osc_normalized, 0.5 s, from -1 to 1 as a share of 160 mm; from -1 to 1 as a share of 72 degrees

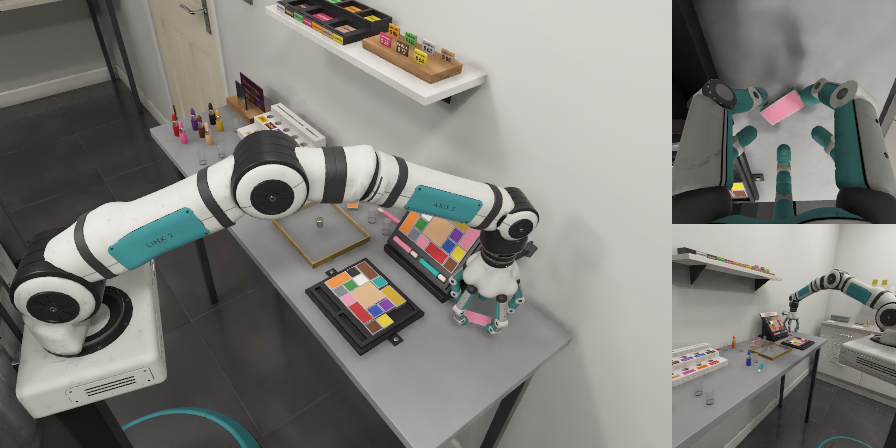R 759 -123 43, 0 0 -100, -66 -75 0, 67, tips 0 -41 147, 40 -13 147, 25 34 146, -25 34 146, -39 -13 147. Base. Camera 278 -606 826, 25 70 -67, 94 -34 0

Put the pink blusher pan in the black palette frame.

[-0.001, 0.002, -0.128, 0.000, 0.000, 0.000, 0.32, 0.000, 0.047, -0.003, -0.038, 0.009, -0.002, -0.020, -0.030, -0.003, 0.021, -0.029, -0.003, 0.036, 0.008, -0.003, 0.000, 0.000, 0.000]
